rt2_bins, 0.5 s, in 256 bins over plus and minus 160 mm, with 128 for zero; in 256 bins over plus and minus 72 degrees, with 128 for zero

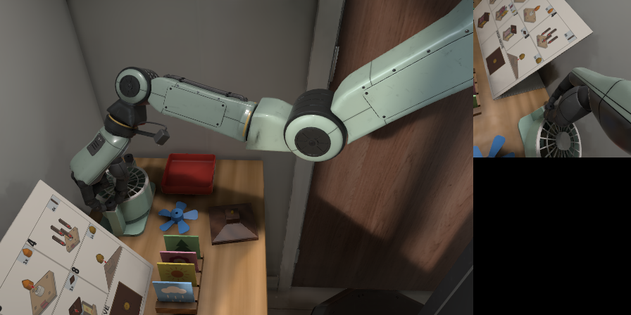R 762 -89 864, 1 -1 -100, 78 63 0, 7, tips 20 38 149, 21 75 150, 8 54 76, -13 51 68. Base. Camera 468 411 1426, 3 -76 -65, -100 -4 0

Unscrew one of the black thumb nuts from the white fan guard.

0 128 128 128 128 129 147 255 128 128 128 128 128 128 128 128 128 128 128 128 128 128 128
